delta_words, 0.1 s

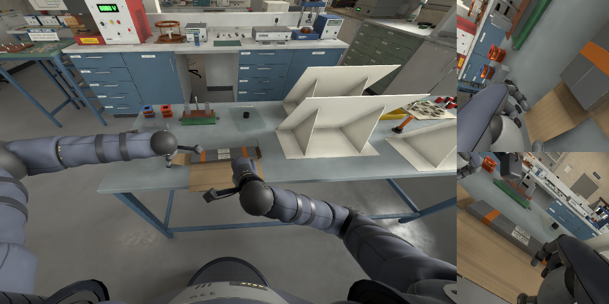R 28 471 299, -4 96 29, -10 -30 95, 29, tips 15 16 124, 15 77 125, 6 43 74, -10 40 66, -21 39 60. L -241 502 404, -31 95 -4, 11 -1 -99, 32, tips 16 -15 109, 15 -78 110, 6 -45 62, -10 -42 56, -22 -41 51. Base. Head 0 49. Camera 519, 0 75 66, 100 0 0

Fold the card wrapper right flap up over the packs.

R right 0 close 1t500500500i500500500m500500500r500500500l500500500 L right 3 up 5 away 1 tipleft 4 close 15t500491499i501509497m500501501r500500500l501501501
